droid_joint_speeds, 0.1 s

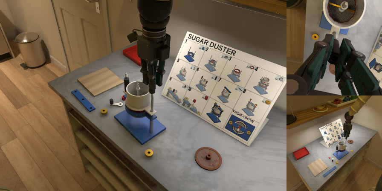R joints 166 30 -23 128 -41 -32 -54, 495 -494 260, 0 0 -100, 86 -51 0, 15. Torso joints 774. Base. Camera -46 -654 680, 72 25 -65, 33 -94 0

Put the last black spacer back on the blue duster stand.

[-0.09, 0.00, 0.01, 0.00, -0.02, 0.08, 0.03, 0.92, 0.000, 0.000, 0.000, 0.00]
